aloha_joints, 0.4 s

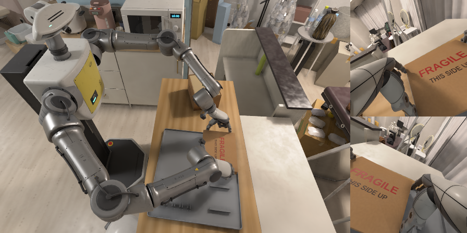R joints 58 63 -61 80 -117 49 -131, 736 -317 50, 3 17 -98, 99 -17 0, 73, tips 9 -10 133, 16 112 134, 7 47 80, -11 44 71. L joints 93 20 -100 57 -105 41 -109, 759 -91 51, 0 -17 -99, -100 5 -1, 73, tips 9 9 133, 17 -113 134, 7 -47 80, -11 -43 71. Torso joints 734. Base. Camera 538 -669 900, -2 62 -78, 100 2 0
[1.619, 0.345, -1.749, 0.990, -1.827, 0.721, -1.897, 0.70, 0.009, 0.009, 0.133, 0.017, -0.113, 0.134, 0.007, -0.047, 0.080, -0.011, -0.043, 0.071, 1.018, 1.107, -1.063, 1.399, -2.034, 0.850, -2.289, 0.70, 0.009, -0.010, 0.133, 0.016, 0.112, 0.134, 0.007, 0.047, 0.080, -0.011, 0.044, 0.071, 0.734, 0.000, 0.000, 0.000]

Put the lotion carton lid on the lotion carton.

[1.711, 0.420, -1.699, 1.060, -1.747, 0.807, -1.948, 0.66, 0.010, 0.006, 0.133, 0.017, -0.109, 0.135, 0.007, -0.047, 0.080, -0.011, -0.043, 0.071, 1.115, 1.162, -1.032, 1.452, -1.956, 0.968, -2.303, 0.63, 0.009, -0.006, 0.133, 0.018, 0.105, 0.136, 0.007, 0.047, 0.080, -0.011, 0.043, 0.071, 0.734, 0.000, 0.000, 0.000]
